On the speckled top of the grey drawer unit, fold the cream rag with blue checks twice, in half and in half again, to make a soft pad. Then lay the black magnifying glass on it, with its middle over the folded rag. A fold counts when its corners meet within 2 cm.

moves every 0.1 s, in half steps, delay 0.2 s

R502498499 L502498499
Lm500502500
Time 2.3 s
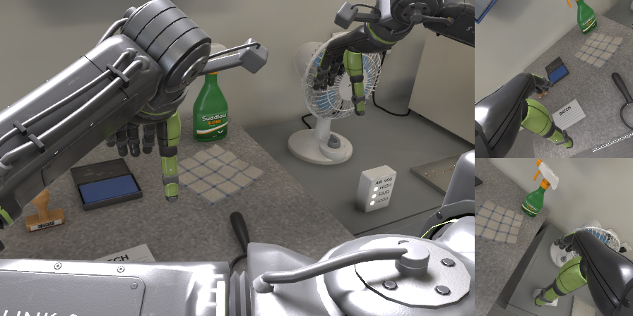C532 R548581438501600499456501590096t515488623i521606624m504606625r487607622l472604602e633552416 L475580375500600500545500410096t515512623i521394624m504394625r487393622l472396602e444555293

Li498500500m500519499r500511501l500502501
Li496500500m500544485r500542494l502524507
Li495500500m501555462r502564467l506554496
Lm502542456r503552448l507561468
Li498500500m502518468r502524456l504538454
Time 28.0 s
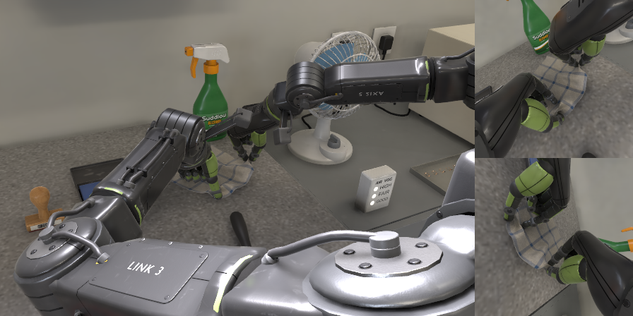C532 R511622451511594531404502528000t513540625i516553626m506545564r489542557l478542552e602560413 L493628431532594506524498403009t516470625i515437625m507457575r490460566l479461559e463583330

L501510504496500501500t499492499i500505500
L501510504496500501500t500491499i501506500
L501508504i501505500
L502508503497500500500t499495500i500505500
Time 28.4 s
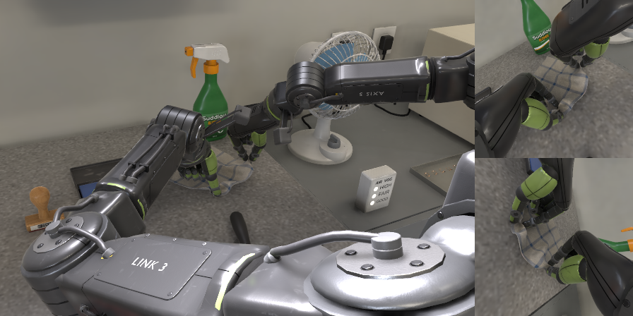C532 R511622452511594531404502528000t513540625i516553626m506545564r489542557l478542552e602560413 L493628433532595505524497403000t515466625i516444625m507457575r490460566l479461559e464582332

L503508500497500500500t499493499i500505499
L503510500497500500500t500492499i501505499
Lt500490499i501505499
hold
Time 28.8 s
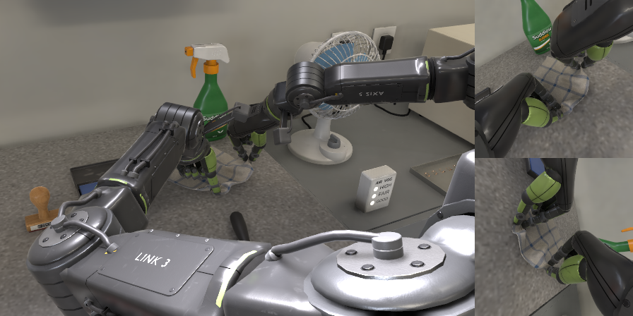C532 R511622451511594531404502528000t513540625i516553626m506545564r489542557l478542552e602560413 L493628434533594503524495403000t516465626i517448626m507457575r490460566l479461559e465582334

L503510498t499489498
Lt500488496i501505498m500500499
Lt501481493i502512495m500500497r500500498l500499498
L503506498t502475490i503518492r500500497l501500497
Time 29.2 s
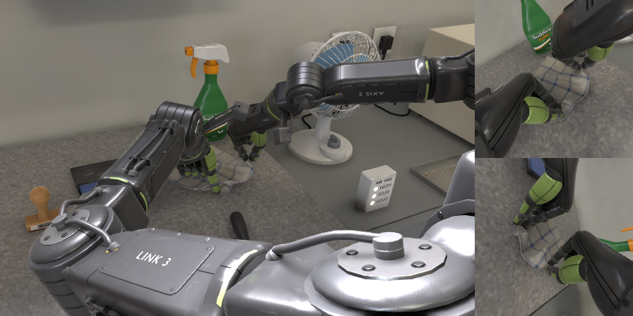C532 R511622452511594531404502528000t513540625i516553626m506545564r489542557l478542552e601560413 L493627434533594503524494403000t515464627i517449625m507457574r490460566l479461559e465582334

L503494498m500500497l501500497
L503480498m500500497r500500497l501499497
L502466499t501479492i503517493m500500497r500500497l501500498
L502466499t501485495i502512496m500500497l500500498
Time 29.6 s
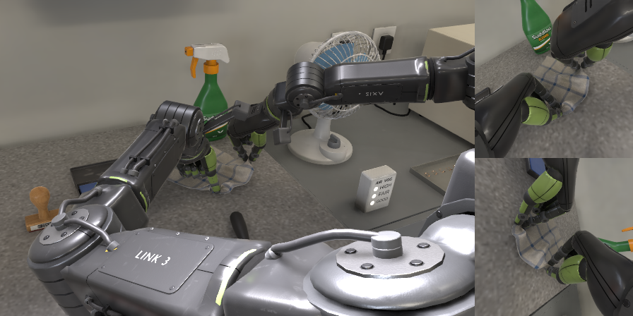C532 R511623452511595531404502528000t513540625i516553626m506545564r489542557l478542552e602560413 L493627434533594502524494403000t515461626i517449626m507457571r490460563l479461556e465581334

L503480498t501488496i502510497m500500497r500500497l500500498
Lt501489497m500500497l500500498
Lt502487496i502511496m500500497r500499497l500499498
Lt502484495i502513495m500500497
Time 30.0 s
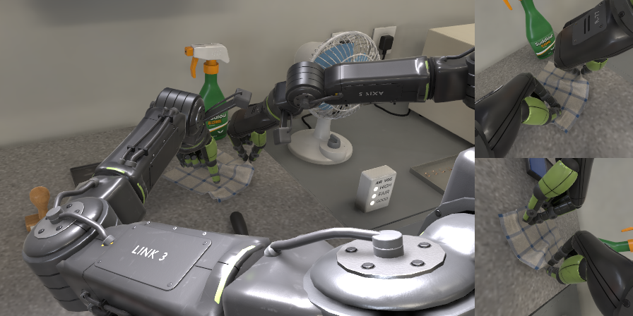C532 R511622452511595531404502528000t513540625i516553626m506545564r489542557l478542552e602560413 L493622434533594503524494403000t514459625i517450625m507457567r490460560l479460554e464579334

Lt501497499i499499500m500499499r500499499
Lm500499503r500499503l500500503
Lm500500506r500500505l500501505
Lm500500507r500500506l500501505
Lm500500505l500501504
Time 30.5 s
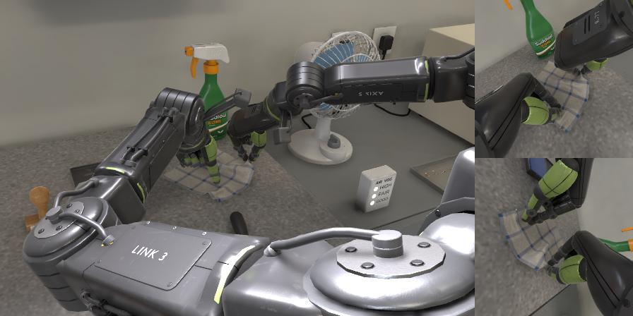C532 R511622452511595531404502528000t513540625i516553626m506545564r489542557l478542552e602560413 L493622434533594503524494403000t514460625i517449625m507456565r490459558l479460553e464579334

Lm500500504r500500503
hold
Lt501497499l500500501
hold
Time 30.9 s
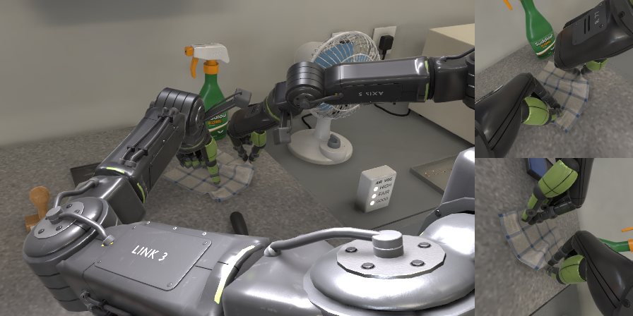C532 R511622452511595531404502528000t513540625i516553626m506545564r489542557l478542552e602560413 L493622434533594503524494403000t514461625i517450625m507456572r490459564l478461558e464579334

Lr500501501
Lt501496499
hold
hold
hold
hold
Li500499500
hold
Lt501497499
Li500498500
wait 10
L501498494500496500500t501498499i500497501
L499498493502492499500t501504500i499490502
L498500491503488500500t500513499i498482501
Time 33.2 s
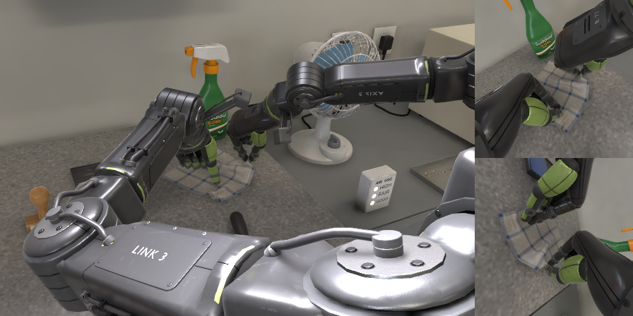C532 R511622452511595531404502528000t513540625i516553626m506545564r489542557l478542552e602560413 L493622434533594503524494403000t514461625i517450625m507456574r491460566l478461559e464579334

L497500487503484500500t500517500i498480500
L498500484500478500500i499486498
L496500482502476499500t500507500
L496500482503476500500
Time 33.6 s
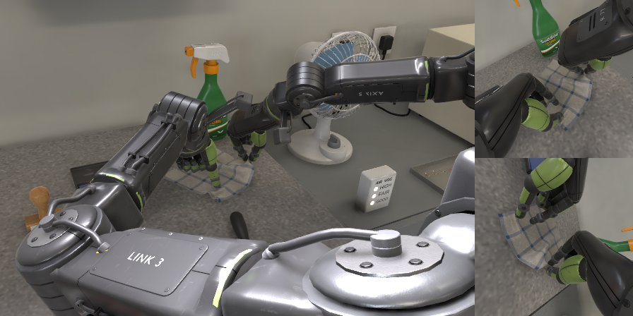C532 R511622452511595531404502528000t513540625i516553626m506545564r489542557l478542552e602560413 L492622432533594507533496406011t515471625i516435627m507456574r491460566l478461559e463581332

L495500484503476500500
L496500485501478502500
L497502487500482500500
L501500492500486500500t500499500i499501500
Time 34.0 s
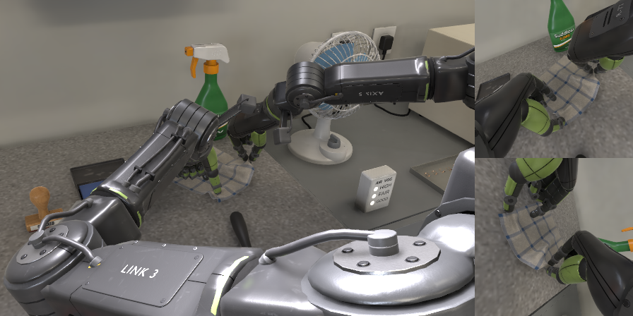C532 R511622452511595531404502528000t513540625i516553626m506545564r489542557l478542552e602560413 L491623429531594514548497412021t515478625i515428625m507456574r491460566l478461559e461583328

L501498494500492500500
Li500501500
hold
hold
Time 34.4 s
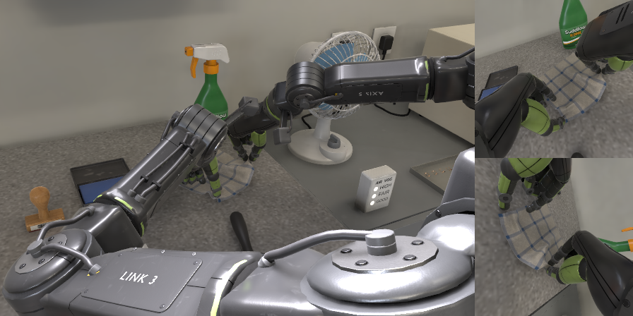C532 R511622452511595531404502528000t513540625i516553626m506545564r489542557l478542552e602560413 L490623427529594518558497419021t515478625i515428625m507456574r491460566l478461559e461584327

L503502500
L506508501
L508514501
L507514502
L506512501
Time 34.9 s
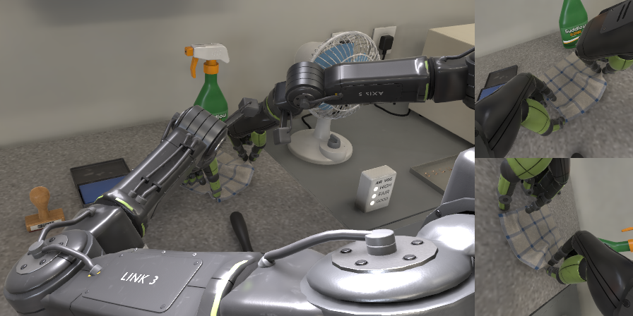C532 R511622452511595531404502528000t513540625i516553626m506545564r489542557l478542552e602560413 L490624428529594518559497419020t515477625i515429625m507456574r491460566l478461559e462585327

L504508499
L504506499
L506506501
L506508501
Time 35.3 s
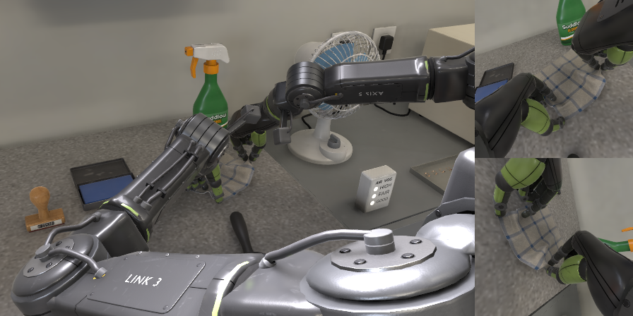C532 R511622452511595531404502528000t513540625i516553626m506545564r489542557l478542552e602560413 L491627428529594518558497419020t515477625i515429625m507456574r491460566l478461559e463586328

L504508499500500500500
hold
Li499498501
hold
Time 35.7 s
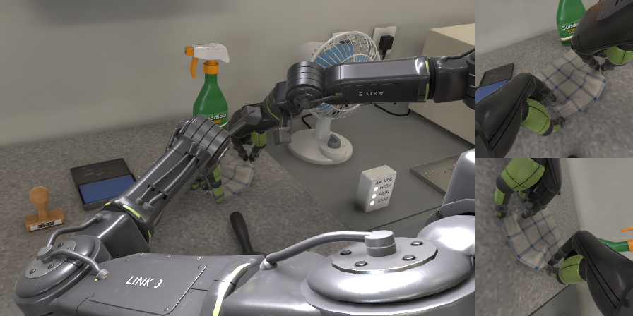C532 R511622451511594531404502528000t513540625i516553626m506545564r489542557l478542552e602560413 L491627428529594519559498419019t515478625i515430625m507456574r491460566l478461559e463586328

hold
Lt501500500
hold
Li500496501
L506508498500500500500
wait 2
L503508498i500496500
